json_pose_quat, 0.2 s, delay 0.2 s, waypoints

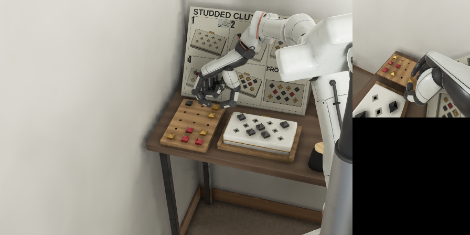R 668 63 43, -29 18 -94, 62 78 -4, 12, tips 25 43 155, 25 91 157, 9 61 105, -14 57 94, -31 56 84. Camera -431 504 1026, 73 -21 -65, -34 -94 -9
{"arm": {"position": [0.668, 0.063, 0.043], "rotation": [0.169, -0.330, -0.928, -0.037], "gripper": 0.012, "thumb": [0.025, 0.043, 0.155], "index": [0.025, 0.091, 0.157], "middle": [0.009, 0.061, 0.105], "ring": [-0.014, 0.057, 0.094], "little": [-0.031, 0.056, 0.084]}}

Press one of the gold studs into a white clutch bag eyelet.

{"arm": {"position": [0.671, 0.067, 0.034], "rotation": [0.171, -0.299, -0.938, -0.035], "gripper": 0.013, "middle": [0.009, 0.062, 0.104], "ring": [-0.014, 0.057, 0.093], "little": [-0.030, 0.056, 0.084]}}
